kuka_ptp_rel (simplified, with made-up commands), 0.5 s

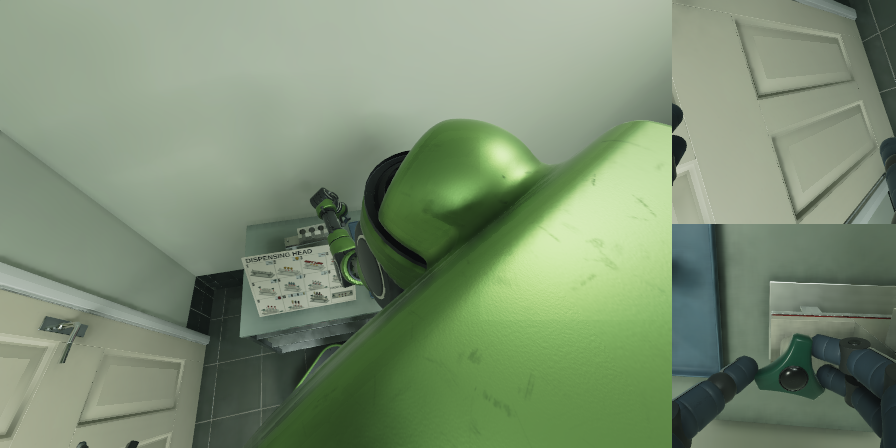R joints 34 17 67 -40 -83 -89, 447 -549 115, 0 1 -100, 50 86 1, 36, tips 0 -26 144, 12 25 146, -12 29 146. L joints 36 -13 114 2 -96 -20, 427 422 208, 68 18 -71, -68 -18 -71, 126, tips 0 75 145, 12 -74 147, -12 -74 147. Torso joints 839. Base. Head -52 55. Camera 77 -57 1014, 35 -45 -82, -79 -61 0

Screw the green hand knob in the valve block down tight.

R: PTP_REL {A1 -0.03, A2 0.46, A3 -0.66, A4 -0.07, A5 -0.64, A6 0.36}
R: GRIP(15.4)
R: SET_index({index_x 0.0, index_y 1.7, index_z 0.7})
R: SET_middle({middle_x 0.0, middle_y -1.9, middle_z -0.7})
L: PTP_REL {A1 -0.16, A2 0.07, A3 -0.07, A4 -0.05, A5 -0.02, A6 0.15}
